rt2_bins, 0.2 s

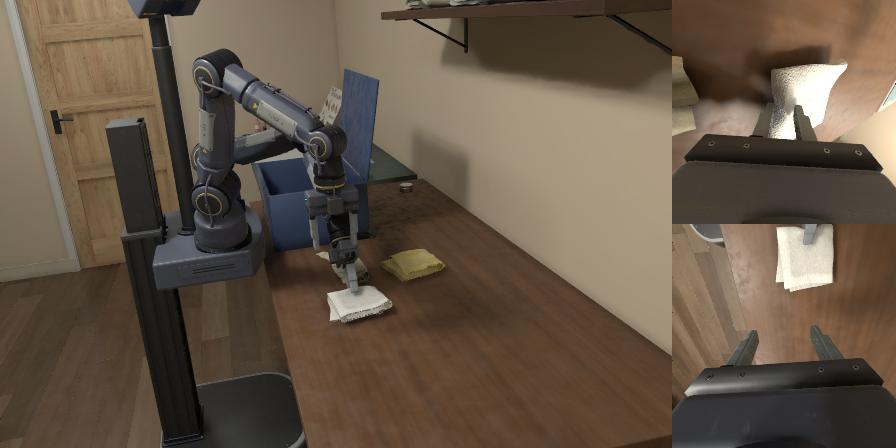R 310 -522 231, 0 0 -100, 100 1 0, 75. L 374 -366 30, 0 -58 -81, 0 -81 58, 28. Base. Camera 91 -1748 711, 17 93 -33, 98 -21 -8

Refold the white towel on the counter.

0 128 128 128 128 128 128 81 128 127 128 128 128 128 199 128 128 128
